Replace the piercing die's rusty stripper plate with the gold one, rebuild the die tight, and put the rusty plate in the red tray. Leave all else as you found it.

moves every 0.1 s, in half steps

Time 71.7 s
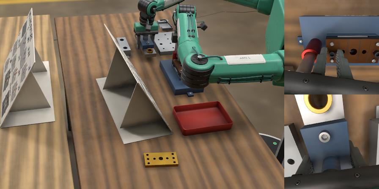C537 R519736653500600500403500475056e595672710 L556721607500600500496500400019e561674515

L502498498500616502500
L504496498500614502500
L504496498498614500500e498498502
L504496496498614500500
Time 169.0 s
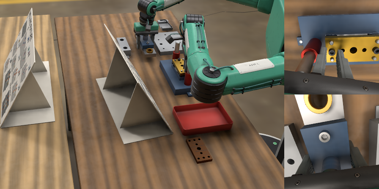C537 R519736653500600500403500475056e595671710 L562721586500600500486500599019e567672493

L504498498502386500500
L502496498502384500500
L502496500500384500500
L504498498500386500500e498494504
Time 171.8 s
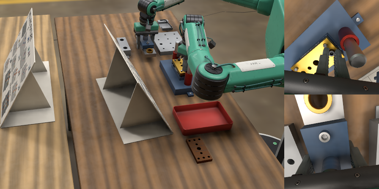C537 R519736653500600500403500475056e595673710 L561721586500600500432500427011e567668493

L506498499500618502500
L506498499500616500500e498510504
L506498499500616500500
L506498499500616500500
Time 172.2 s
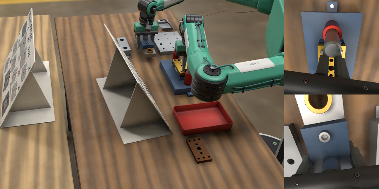C537 R519736653500600500403500475056e595672710 L561721586500600500400500491010e567670493

L506498499500616502500e500502502
L506498499498616502500
L506498499498616502500
L506498499500616500500
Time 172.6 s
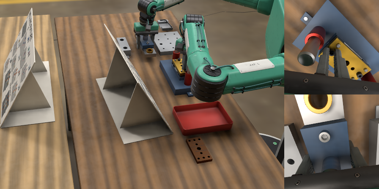C537 R519736653500600500403500475056e595673710 L561721586500600500434500575010e567671493

L506498499500616500500
L506498499500616500500e500502500
L506498499500616500500
L506498499498616500500
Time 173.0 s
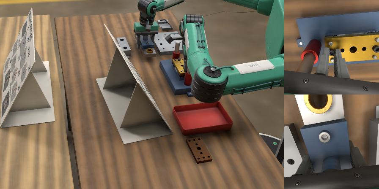C537 R519736653500600500403500475056e595673710 L561721586500600500501500600010e567671493

L506498499498616500500
L506496499500616500500e498506502
L506496499500616500500
L506498499500610500500
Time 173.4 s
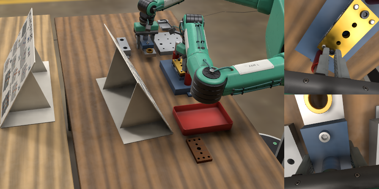C537 R519736653500600500403500475056e595672710 L561721586500600500581500558011e567672493

L506500499500570500500
L504498500500528500500
hold
hold
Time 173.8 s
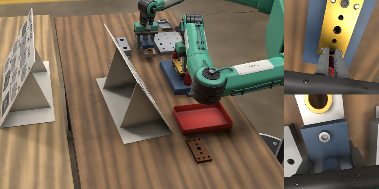C537 R519736653500600500403500475056e595672710 L561721585500600499595500530010e567673493

L506498501502454500514e498498502
L506498501502408500509
L504498500502386500500
Re497496494 L502498498500384500500e500496502
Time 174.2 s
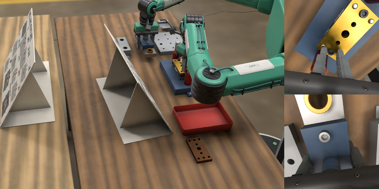C537 R519736653500600500403500475056e595672710 L562721586500600500568500573019e567673493

L502498498500384500500
L502498498500386500500
L502498500502386500500
L504496498500386500500e498494502
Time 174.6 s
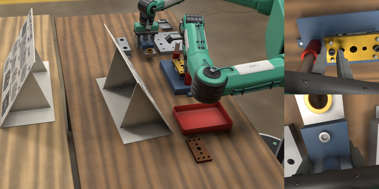C537 R519736653500600500403500475056e595672710 L562721586500600500503500600019e567672493

Re496508496 L504496498500386500500
Re494512495 L504498500500384500500e500494502
Re495502493 L504500498500384500500
L502492498500386502500
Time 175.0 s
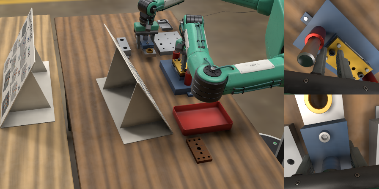C537 R519736653500600500403500475056e595673710 L562721586500600500428500569019e567670493

L504496498500386500500
L504500498502386500500
L504498500502386500500
L504498498500386500500e500496500
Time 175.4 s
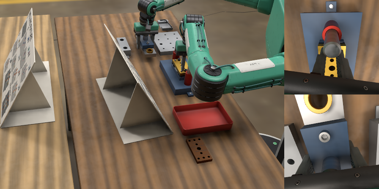C537 R519736653500600500403500475056e595672710 L562721586500600500401500484019e567670493

Re495504493 L504498498500384500500
Re495502493 L502498500500384500500
Re495498493 L502498500502386500500
Re495498493 L504498498502386500500
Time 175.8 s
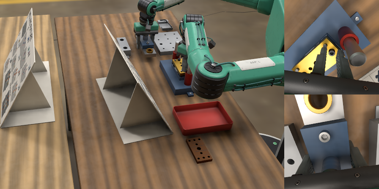C537 R519736653500600500403500475056e595673710 L562721586500600500445500416019e567667493

Re495498493 L504498498502386500500
Re495496493 L504498500500384500500
Re495496493 L504496498500384500500
Re495496493 L504496498502386500500
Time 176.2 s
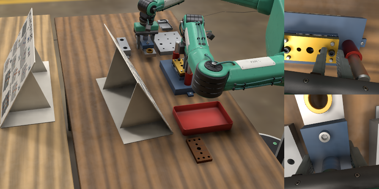C537 R519736653500600500403500475056e595673710 L562721586500600500525499403019e567666493

Re495498493 L504498498502386500500
Re495498493 L504498498500400500480
Re497496494 L504496500500468500500
Re495498493 L504496498500544500500
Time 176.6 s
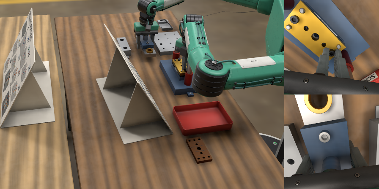C537 R519736653500600500403500475056e595673710 L562721586500600500575500434011e567666493

Re497494494 L504496498500584500500
L504496498500592502500
L504496498500592502500
L504496498500592500500
